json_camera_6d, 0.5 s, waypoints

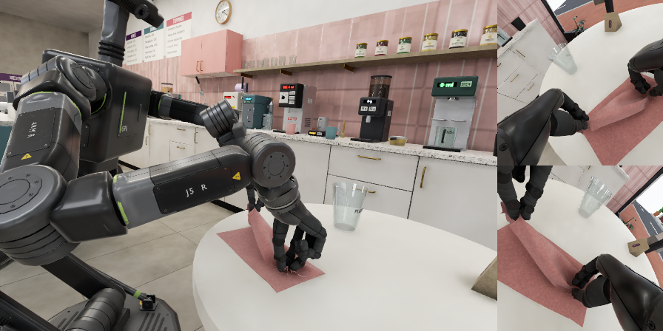R 72 182 494, -17 97 16, 84 6 54, 4, tips 15 36 125, 24 54 126, 6 56 125, -10 40 66, -21 40 59. L 17 96 637, -11 99 6, -94 -8 -34, 0, tips 15 -40 126, 24 -50 126, 7 -51 126, -11 -43 56, -22 -42 51. Camera 279, 7 -98 -18
{"right": {"position": [0.072, 0.182, 0.494], "rotation": [-0.518, -0.224, 0.826, 0.839, 0.058, 0.542], "gripper": 0.004, "thumb": [0.015, 0.036, 0.125], "index": [0.024, 0.054, 0.126], "middle": [0.006, 0.056, 0.125], "ring": [-0.010, 0.040, 0.066], "little": [-0.021, 0.040, 0.059]}, "left": {"position": [0.017, 0.096, 0.637], "rotation": [0.332, 0.094, -0.939, -0.937, -0.078, -0.340], "gripper": 0.000, "thumb": [0.015, -0.040, 0.126], "index": [0.024, -0.050, 0.126], "middle": [0.007, -0.051, 0.126], "ring": [-0.011, -0.043, 0.056], "little": [-0.022, -0.042, 0.051]}}

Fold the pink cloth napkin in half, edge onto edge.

{"right": {"position": [0.074, 0.184, 0.494], "rotation": [-0.517, -0.224, 0.826, 0.839, 0.058, 0.541], "gripper": 0.000, "thumb": [0.015, 0.045, 0.125], "index": [0.024, 0.047, 0.125], "middle": [0.006, 0.048, 0.125], "ring": [-0.010, 0.040, 0.065], "little": [-0.021, 0.040, 0.059]}, "left": {"position": [0.017, 0.096, 0.636], "rotation": [0.333, 0.106, -0.937, -0.937, -0.070, -0.341], "gripper": 0.000, "thumb": [0.017, -0.061, 0.119], "index": [0.022, -0.042, 0.122], "middle": [0.006, -0.043, 0.122], "ring": [-0.011, -0.044, 0.055], "little": [-0.022, -0.042, 0.051]}}
